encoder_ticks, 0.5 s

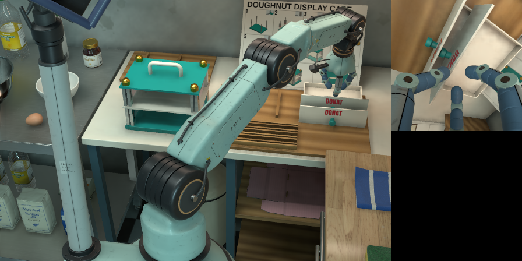R joints 34 55 40 11 69 -36, 606 -381 135, 20 0 -98, 98 -2 20, 27, tips 0 -20 147, 19 11 147, -19 11 147. Torso joints 280. Base. Camera -861 -224 1088, 77 15 -61, 17 -98 -3
2437,2674,2504,2176,2835,1642,27,0,-20,147,19,11,147,-19,11,147,280,0,0,2048

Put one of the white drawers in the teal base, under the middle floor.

2435,2681,2514,2177,2813,1639,20,0,-19,146,17,9,147,-17,9,147,280,0,0,2048
